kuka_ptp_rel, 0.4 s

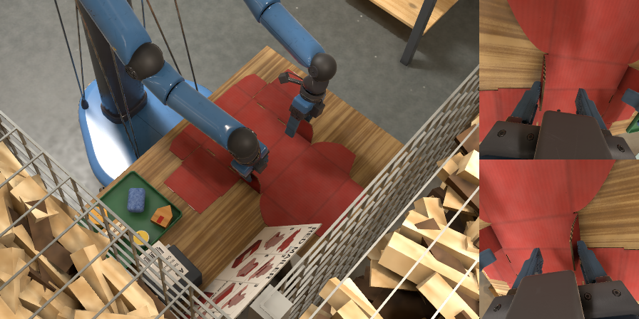R joints -4 31 55 17 -85 2, 608 -114 846, 0 29 -96, 0 -96 -29, 60. L joints -9 31 54 17 -83 7, 607 67 846, 1 -30 -96, 0 -96 30, 60. Torso joints 747. Base. Camera 1129 -846 2503, -30 38 -87, 74 67 4

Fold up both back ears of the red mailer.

R: PTP_REL {A1 -0.79, A2 0.76, A3 -5.99, A4 7.10, A5 5.62, A6 -2.24}
R: GRIP(59.5)
L: PTP_REL {A1 -0.87, A2 2.05, A3 -7.85, A4 7.01, A5 6.31, A6 -2.60}
L: GRIP(60.0)
